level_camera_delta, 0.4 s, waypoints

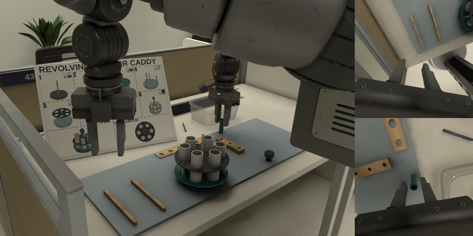R 170 461 1060, 0 100 0, -58 0 82, 32. L -129 312 566, 0 100 0, 100 0 0, 40. Base. Camera 1268, 1 39 92, 100 -3 0

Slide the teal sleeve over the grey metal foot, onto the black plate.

R500500500500500500473 L500500500 B500500500
